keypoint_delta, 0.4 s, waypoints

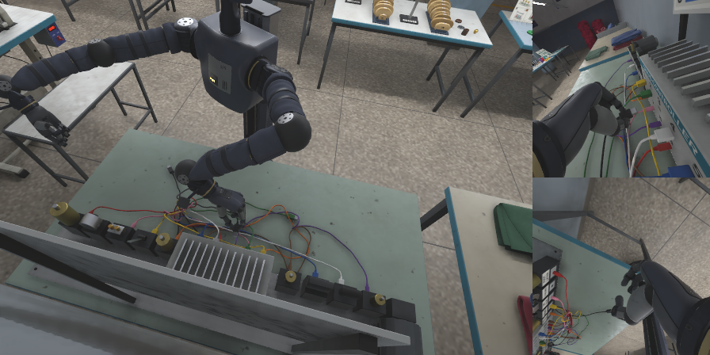R -679 708 620, 84 34 -41, -31 94 15, 10, tips 18 29 107, 18 65 108, 6 43 74, -10 41 66, -22 40 59. L -54 738 325, 17 92 -35, -97 21 8, 4, tips 16 -34 125, 16 -60 126, 7 -45 63, -10 -43 56, -22 -41 51. Base. Camera 862, 4 82 57, 100 -5 0

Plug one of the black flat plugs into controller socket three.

R500500500t500500499i500501500m500500500r500500500l500500500 L497510476500498497491500494t500487495i502514495m500500499r500500500l501500501 B500500500
